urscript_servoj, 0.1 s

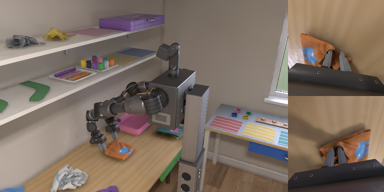R joints 72 -9 -129 35 -59 39 56, 510 -48 44, -37 14 -92, -93 1 37, 12. L joints 71 0 -120 41 -65 30 46, 512 110 43, -37 -14 -92, 93 -1 -37, 24. Torso joints 845. Base. Camera -464 1447 1152, 41 -83 -38, -89 -45 2
servoj([1.2484, -0.1636, -2.2563, 0.6160, -1.0332, 0.6744, 0.9719]) # right
rq_move(226) # right
servoj([1.2430, 0.0005, -2.0911, 0.7138, -1.1420, 0.5174, 0.8083]) # left
rq_move(200) # left
set_torso([0.845])
set_base([0.000, 0.000, 0.0000])

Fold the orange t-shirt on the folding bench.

servoj([1.2855, -0.0395, -2.0865, 0.8579, -1.0089, 0.3600, 1.0230]) # right
rq_move(201) # right
servoj([1.2675, 0.1147, -1.9806, 0.9389, -1.0820, 0.2677, 0.8900]) # left
rq_move(193) # left
set_base([0.000, 0.000, 0.0001])
